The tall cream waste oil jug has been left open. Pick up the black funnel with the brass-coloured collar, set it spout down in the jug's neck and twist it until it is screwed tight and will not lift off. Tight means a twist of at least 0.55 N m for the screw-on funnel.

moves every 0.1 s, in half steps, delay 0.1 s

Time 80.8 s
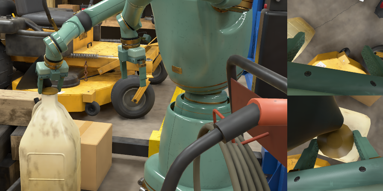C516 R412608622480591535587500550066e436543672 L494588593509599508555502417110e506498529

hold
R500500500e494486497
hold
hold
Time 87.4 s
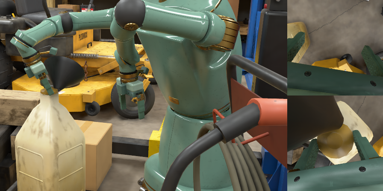C516 R412608622537591516541500409066e418547680 L493619593511599509556501417110e491522530

L501504502
hold
R502498499
hold
hold
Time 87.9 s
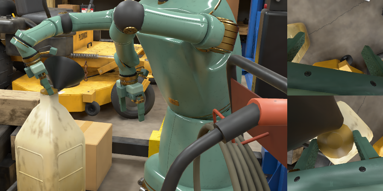C516 R412608622537591516541500409066e417547680 L493620593511599509555501417110e490524530

L499498510506496499500
L497498520511492496500
L495498525516488496500
L495496528519486497495
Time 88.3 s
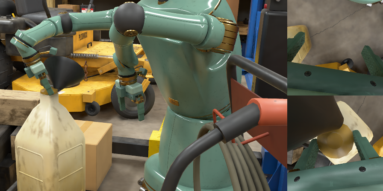C516 R412608622537591516541500409066e417547680 L493620596513598515559505419110e491525529

L493494529519486497500
L490494533520486496495
L487492534522484495500
L487490534522484495500
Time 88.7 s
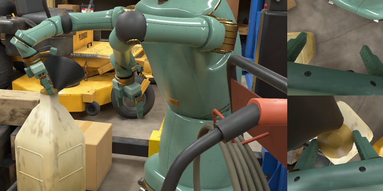C516 R412608622537591516541500409066e417547680 L491619602513594531567514427103e492530524

L485488535523484497500
L482486537523482497495
L477486537525480496500
L474486537526480497500
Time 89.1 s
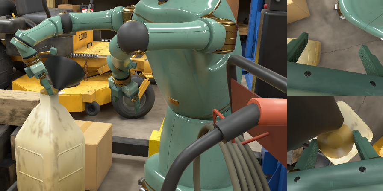C516 R412608622537591516541500409066e417547680 L487616610511587548577523440098e493537521

L472486533526482497500
L469482531528480496496
L467480532528478496500
L463480529528478496497
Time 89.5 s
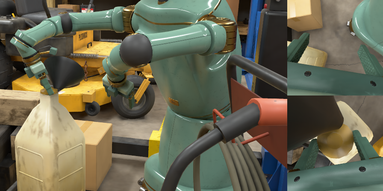C516 R412608622537591516541500409066e417547680 L481613617505576565585530458094e496545517

L461482525526478497500
L460484522526478497500
L459482520527476499500
L457482517527476499495
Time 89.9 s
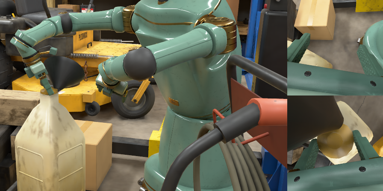C516 R412608622537591516541500409066e417547680 L472610623495562579591534479091e499554515

L453482514527476499500
L452486508524476498500
L452486508524476498500
L453488505524474498496
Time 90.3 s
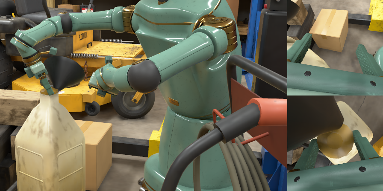C516 R412608622537591516541500409066e417547680 L462606626481546587594534502086e502562515

L454488502522474499500
L454488500522476499500e517544507
L455492497522476499500e529566512
L455498493521474497500
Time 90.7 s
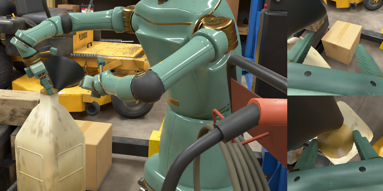C516 R412608622537591516541500409066e417548680 L451604626466532589592531525082e505570516

L454502491520474498500
L457504487517476498500
L460504485517476498500
L462506484517474498500
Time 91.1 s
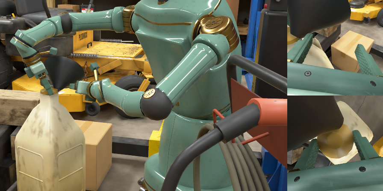C516 R412608622537591516541500409066e417548680 L442604624451520585586524545082e512584520

L465508485515476499500e551574547
L467510486513478500500e548566551
L471512484512478498500e545558553
L473514483512478498500
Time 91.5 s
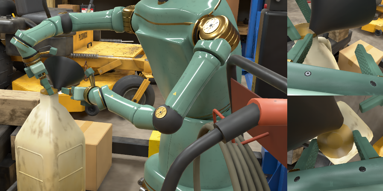C516 R412608622537591516541500409066e417548680 L434607621437512577578517561082e521598529

L477514483512478498500
L478516485511480496500
L481518485510482497500
L483516486508482498500e529528550
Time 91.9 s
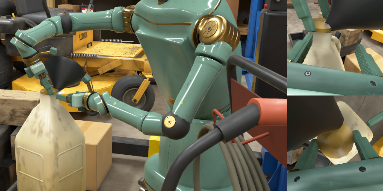C516 R412608622537591516541500409066e417548680 L429610617427508567568509573082e528606538

L485516485508482498500e529526550
L488516486508484498500e522518540
L489516488505486497500
L491514491505488497500
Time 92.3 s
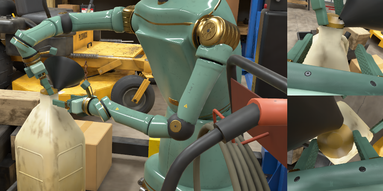C516 R412608622537591516541500409066e417548680 L426614614419506558559503581082e533611547

L495506496
hold
hold
hold
hold
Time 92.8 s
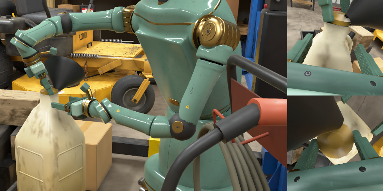C516 R412608622537591516541500409066e417548680 L425616613417505555555501583082e535612550

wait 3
L496498505
L487498509
L483498514
L481500515
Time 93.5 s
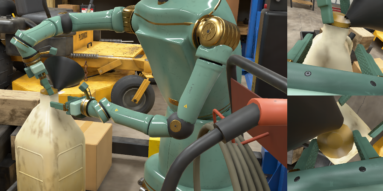C516 R412608622537591516541500409066e417548680 L423615615417505555555501583082e533612551

L477500517
L473500517501500502500
L471500518
L471498518
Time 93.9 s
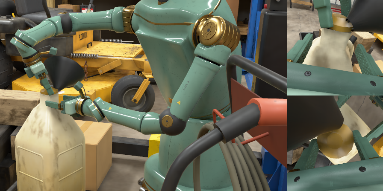C516 R412608622537591516541500409066e417548680 L417616618417504555555501583082e527609553

L473498517
L475498516
L476500518500502500500
L478500514
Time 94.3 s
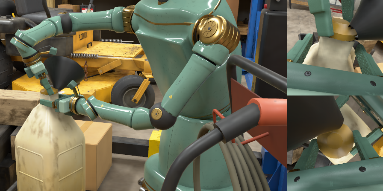C516 R412608622537591516541500409066e417548680 L411616622417504556556501583082e519605554

L482500512
L485500510
L491498505501500502500
hold
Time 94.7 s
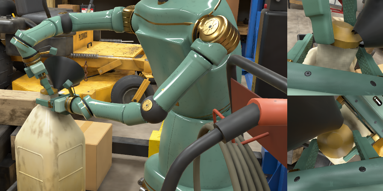C516 R412608622537591516541500409066e417548680 L407616625417504556556501583082e512600554

hold
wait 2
L501498502
Le492492493
Le482482483
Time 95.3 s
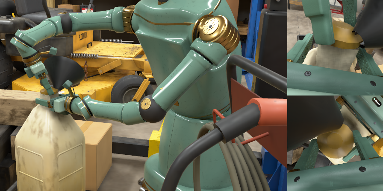C516 R412608622537591516541500409066e417548680 L407616625417503556556501583082e511599554

Le476476477
Le471468477
Le465460478
Le462454480
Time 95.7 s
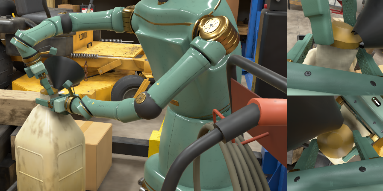C516 R412608622537591516541500409066e417548680 L407616625417503556556501583082e506594549

Le463452486
Le474464494
hold
hold
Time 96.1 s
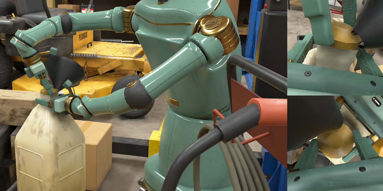C516 R412608622537591516541500409066e417548680 L407616625417503556556501583082e499585546

hold
L500500500500498500490
L499500498500498500480
hold
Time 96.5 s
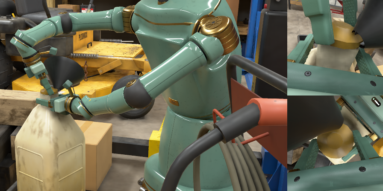C516 R412608622537591516541500409066e417548680 L407616625417503555555501583063e499585547

L502498499498500501494
L502498499
hold
L501500497500498500460
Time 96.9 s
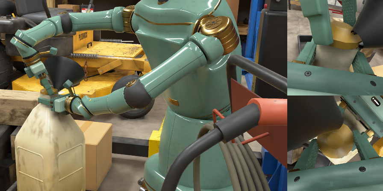C516 R412608622537591517541500409066e417548680 L407616625417503556556501583058e499585547

L501500497500498500460
L500500500497500499490
L500500500497500499490
L500500500497500499490
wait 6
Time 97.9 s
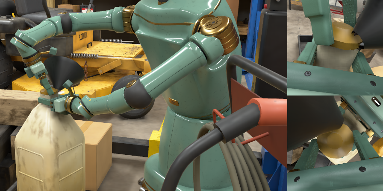C516 R412608622537591516541500409066e417548680 L407616625417503555555500583056e499585546

L499502498
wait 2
L499502498498494501500
L499500498498488501500
L498500496498484501500
L498500496497486499500
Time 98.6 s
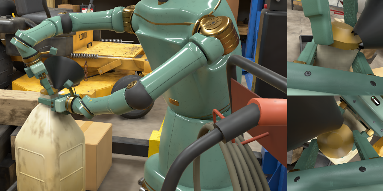C516 R412608622537591516541500409066e417548680 L407616625415503552552500585056e500586547

L499502498497490499500
hold
hold
L499500498497494499500
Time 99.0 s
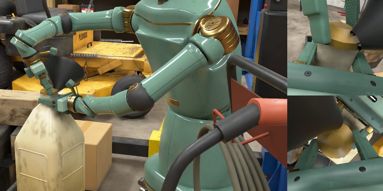C516 R412608622537591516541500409066e417548680 L407616624411503546546500589056e501588549

L499502498497488499500
L499502498497484499500
L499502498497486499500
hold
